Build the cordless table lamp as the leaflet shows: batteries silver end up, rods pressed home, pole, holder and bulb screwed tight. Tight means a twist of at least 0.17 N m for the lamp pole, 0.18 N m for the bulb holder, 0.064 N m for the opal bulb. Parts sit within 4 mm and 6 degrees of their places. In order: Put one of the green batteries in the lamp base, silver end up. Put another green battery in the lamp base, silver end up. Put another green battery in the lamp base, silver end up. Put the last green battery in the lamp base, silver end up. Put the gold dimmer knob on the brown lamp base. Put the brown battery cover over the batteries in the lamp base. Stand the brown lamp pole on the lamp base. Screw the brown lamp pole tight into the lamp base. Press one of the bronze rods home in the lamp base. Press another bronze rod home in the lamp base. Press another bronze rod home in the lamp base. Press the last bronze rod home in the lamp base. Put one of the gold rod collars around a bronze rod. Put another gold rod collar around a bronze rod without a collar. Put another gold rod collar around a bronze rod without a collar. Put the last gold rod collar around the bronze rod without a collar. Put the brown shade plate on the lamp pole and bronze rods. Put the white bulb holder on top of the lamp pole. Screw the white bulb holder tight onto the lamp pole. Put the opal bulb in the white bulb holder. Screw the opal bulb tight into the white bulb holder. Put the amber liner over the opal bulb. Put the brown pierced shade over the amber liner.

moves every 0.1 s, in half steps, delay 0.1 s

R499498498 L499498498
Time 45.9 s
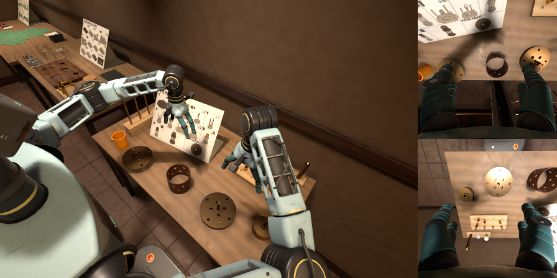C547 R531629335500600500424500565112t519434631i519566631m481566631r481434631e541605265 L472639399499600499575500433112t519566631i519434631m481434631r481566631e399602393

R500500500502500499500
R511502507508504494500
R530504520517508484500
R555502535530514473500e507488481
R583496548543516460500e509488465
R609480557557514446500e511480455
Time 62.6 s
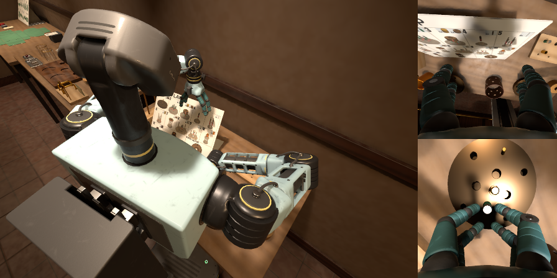C547 R513704353507598482406500466025t519480631i519521631m481516630r481484630e571618329 L486639433499600499587500451112t519566631i519434631m481434631r481566631e416602411

R500492498m500504501
R500474498
R500450500r500498501
R501424502
R510418511498494500500
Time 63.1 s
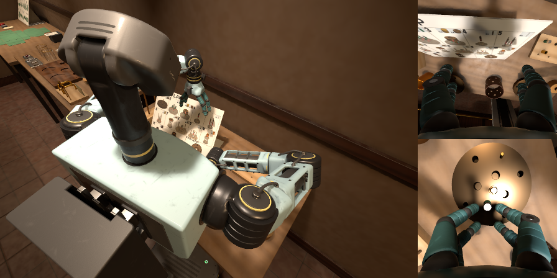C547 R513697353507598483406500466026t519479631i519521631m481520631r481479631e572614329 L486639433499600499587500451112t519566631i519434631m481434631r481566631e416602411

R522434528498480500500
R535462548498464500500
R549488566500452500500
R556504578500446500500
R562512582500444500500
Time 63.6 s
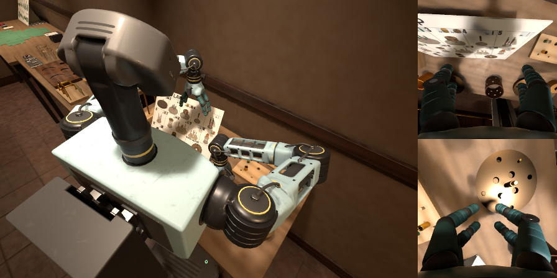C547 R521689363511598484417500443026t519479631i519521631m481520631r481479631e574608330 L486639433499600499587500451112t519566631i519434631m481434631r481566631e416602411

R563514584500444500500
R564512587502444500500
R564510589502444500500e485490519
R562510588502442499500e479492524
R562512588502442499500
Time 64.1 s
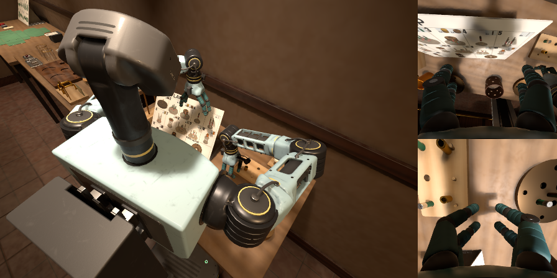C547 R535691382515598489448498415026t519479631i519521631m481520631r481479631e571606333 L486639433499600499587500451112t519566631i519434631m481434631r481566631e416602411

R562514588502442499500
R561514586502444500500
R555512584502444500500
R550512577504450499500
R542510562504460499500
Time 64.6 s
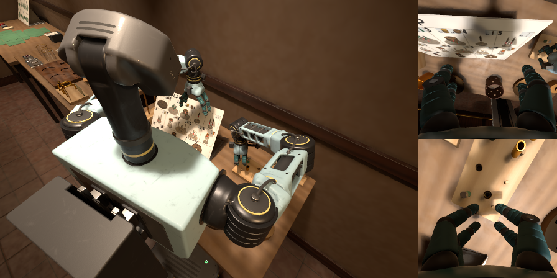C547 R548694400518598495486498401026t519479631i519521631m481520631r481479631e565608338 L486639433499600499587500451112t519566631i519434631m481434631r481566631e416602411

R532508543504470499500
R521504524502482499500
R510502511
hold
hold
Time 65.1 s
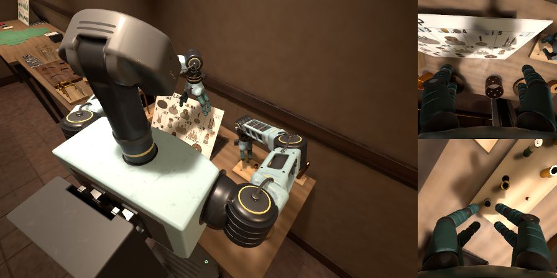C547 R553696406519598499500499400026t519479631i519521631m481521631r481479631e563609340 L486639433499600499587500451112t519566631i519434631m481434631r481566631e416602411

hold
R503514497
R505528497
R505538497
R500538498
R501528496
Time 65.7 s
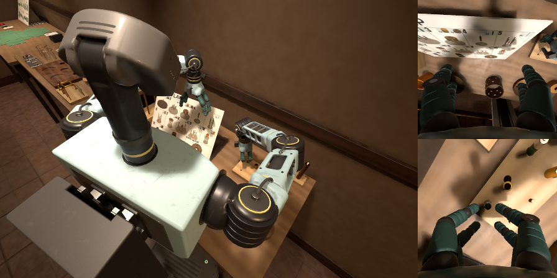C547 R553700406519598499500499400026t519479631i519521631m481521631r481479631e561612340 L486639433499600499587500451112t519566631i519434631m481434631r481566631e416602411

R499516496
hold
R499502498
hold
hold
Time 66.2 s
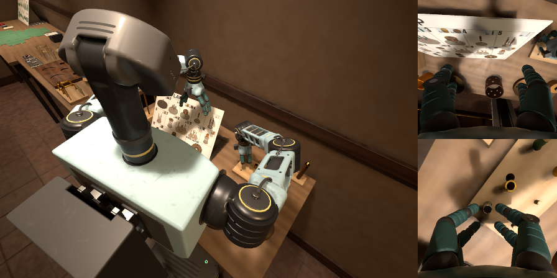C547 R553704406519598499500499400026t519479631i519521631m481521631r481479631e560614340 L486639433499600499587500451112t519566631i519434631m481434631r481566631e416602411

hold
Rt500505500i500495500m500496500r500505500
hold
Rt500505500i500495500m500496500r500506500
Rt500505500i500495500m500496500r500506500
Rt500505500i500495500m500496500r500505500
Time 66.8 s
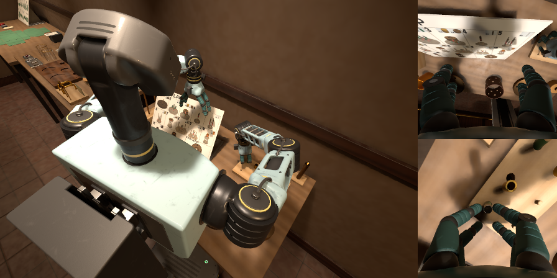C547 R553704406519598499500499400016t519484631i519516631m481517631r481484631e560614341 L486639433499600499587500451112t519566631i519434631m481434631r481566631e416602411

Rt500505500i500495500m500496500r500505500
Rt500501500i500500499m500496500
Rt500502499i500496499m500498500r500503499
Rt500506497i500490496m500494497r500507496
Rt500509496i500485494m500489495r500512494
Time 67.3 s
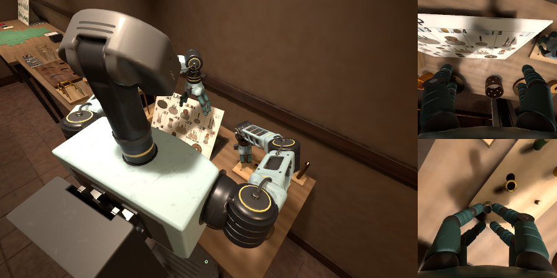C547 R553704406519598499500499400010t519488631i519514631m481511630r481491630e560614341 L486639433499600499587500451112t519566631i519434631m481434631r481566631e416602411

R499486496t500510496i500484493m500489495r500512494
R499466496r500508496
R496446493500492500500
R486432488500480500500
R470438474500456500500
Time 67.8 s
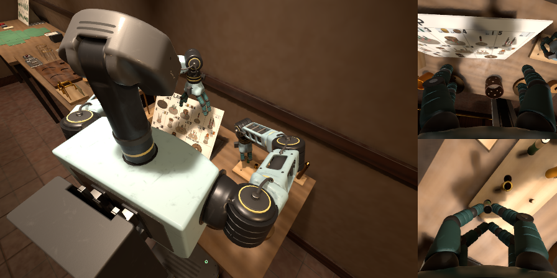C547 R553698405519598500502500400009t519488631i519513631m481507629r481495628e562611340 L486639433499600499587500451112t519566631i519434631m481434631r481566631e416602411

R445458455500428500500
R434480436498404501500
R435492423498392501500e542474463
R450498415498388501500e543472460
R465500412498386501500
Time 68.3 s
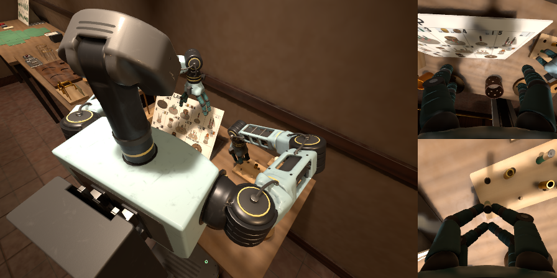C547 R542691395516598511558500419008t519488631i519513631m481507629r481495628e571604334 L486639433499600499587500451112t519566631i519434631m481434631r481566631e416602411

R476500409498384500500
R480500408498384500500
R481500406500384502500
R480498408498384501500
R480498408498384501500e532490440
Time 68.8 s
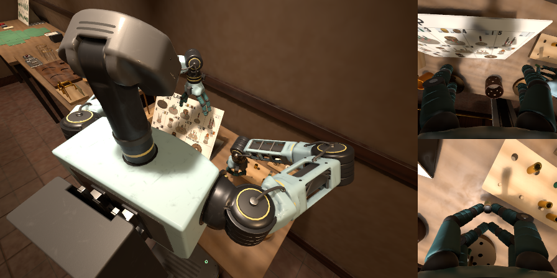C547 R536691374501598519600499499008t519488631i519513631m481507629r481495628e582597319 L486639433499600499587500451112t519566631i519434631m481434631r481566631e416602411

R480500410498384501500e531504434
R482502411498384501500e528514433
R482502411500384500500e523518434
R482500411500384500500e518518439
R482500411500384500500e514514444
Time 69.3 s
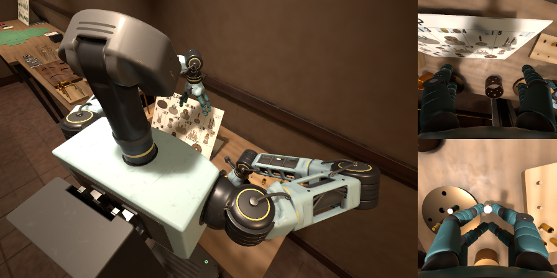C547 R533691358488598515572499569008t519488631i519513631m481507629r481495628e587598307 L486639433499600499587500451112t519566631i519434631m481434631r481566631e416602411

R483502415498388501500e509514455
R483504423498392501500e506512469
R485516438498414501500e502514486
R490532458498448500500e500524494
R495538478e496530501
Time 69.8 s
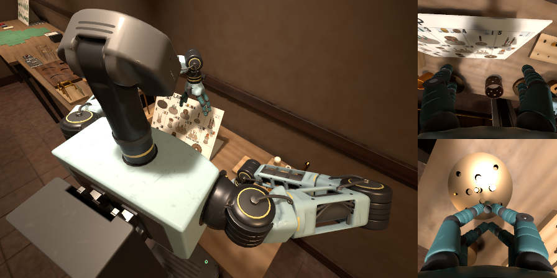C547 R529693342481598501502499600008t519488631i519513631m481507629r481495628e589602298 L486639432499600499587500451112t519566631i519434631m481434631r481566631e416602411

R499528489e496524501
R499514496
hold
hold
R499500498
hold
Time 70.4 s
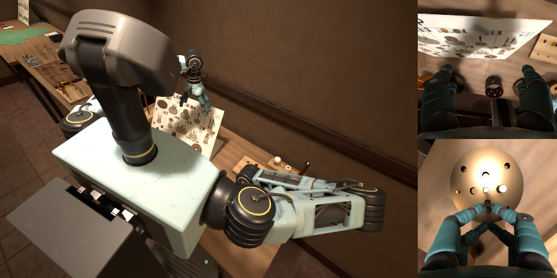C547 R528697341481598500500500600008t519488631i519513631m481507629r481495628e589605297 L486639433499600499587500451112t519566631i519434631m481434631r481566631e416602411

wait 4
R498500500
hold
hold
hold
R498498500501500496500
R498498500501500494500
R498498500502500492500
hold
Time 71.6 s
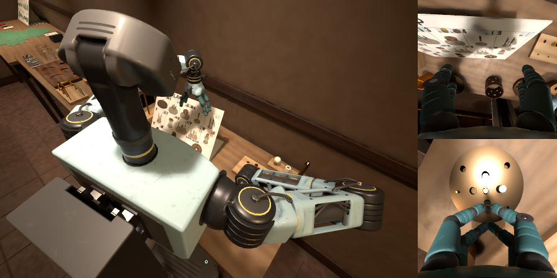C547 R528697341483599501500499600008t519488631i519513631m481507629r481495628e589606298 L486639433499600499587500451112t519566631i519434631m481434631r481566631e416602411

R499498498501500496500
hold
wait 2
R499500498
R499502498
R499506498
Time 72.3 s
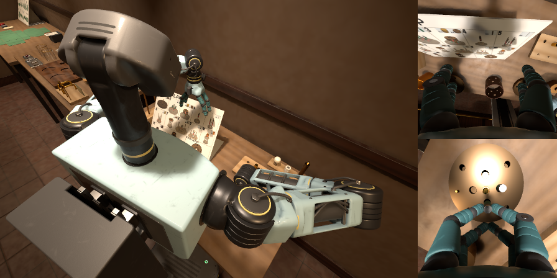C547 R528697341485599501500499600008t519488631i519513631m481507629r481495628e589606299 L486639433499600499587500451112t519566631i519434631m481434631r481566631e416602411

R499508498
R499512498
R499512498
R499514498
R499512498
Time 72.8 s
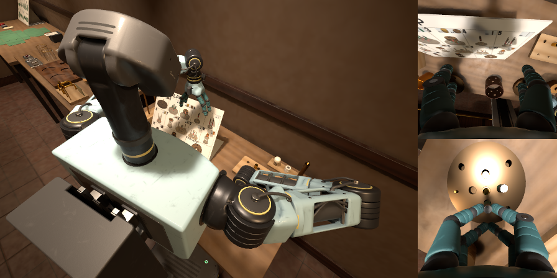C547 R528699341485599501500499600008t519488631i519513631m481507629r481495628e588607300 L486639433499600499587500451112t519566631i519434631m481434631r481566631e416602411

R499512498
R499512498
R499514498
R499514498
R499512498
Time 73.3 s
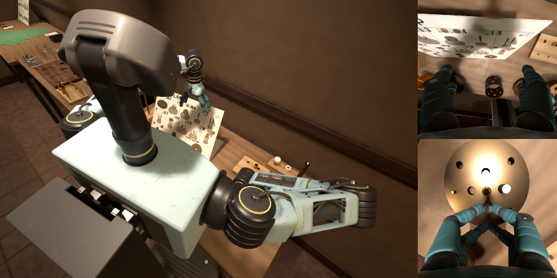C547 R528702341485599501500499600008t519488631i519513631m481507629r481495628e588608300 L486639433499600499587500451112t519566631i519434631m481434631r481566631e416602411

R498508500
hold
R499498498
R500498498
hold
